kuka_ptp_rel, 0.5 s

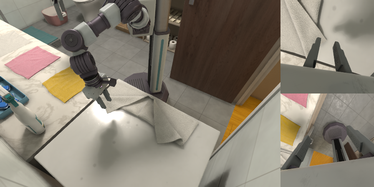R joints 150 -14 -146 72 -22 74 -165, 518 47 1077, 0 0 -100, 0 -100 0, 104. L joints -20 132 -17 81 -70 36 52, 310 659 931, -22 15 -96, 57 82 -1, 34. Torso joints 573. Camera 245 1117 1540, -12 -62 -77, -98 18 0

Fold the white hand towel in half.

R: PTP_REL {A1 -0.33, A2 -0.13, A3 -0.12, A4 -0.22, A5 0.04, A6 -0.05, A7 -0.03}
L: PTP_REL {A1 -6.28, A2 -0.63, A3 1.50, A4 -3.69, A5 -0.60, A6 3.55, A7 12.33}
SET_torso({t1 1.2})
